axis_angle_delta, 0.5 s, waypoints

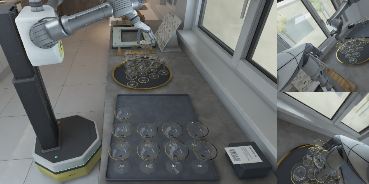R 678 -46 221, 2 1 -100, 77 -63 1, 88, tips 10 0 134, 25 105 137, 7 104 135, -11 103 131. L 517 348 384, 23 -21 -95, -71 63 -31, 104, tips 9 10 133, 25 -112 135, 6 -113 135, -11 -113 131. Base. Camera 227 -1237 704, 26 77 -58, 95 -32 0

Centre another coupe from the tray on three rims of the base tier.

right position: 0.0 0.0 0.0; gripper: 10.4; thumb: -0.2 -1.0 -0.1; index: 0.0 0.7 -0.2; middle: -0.1 0.9 0.0; ring: 0.0 1.1 0.0
left position: 0.0 0.0 0.0; index: 0.0 0.0 0.0; middle: 0.0 0.0 0.0
base: 0.0 0.0 0.0
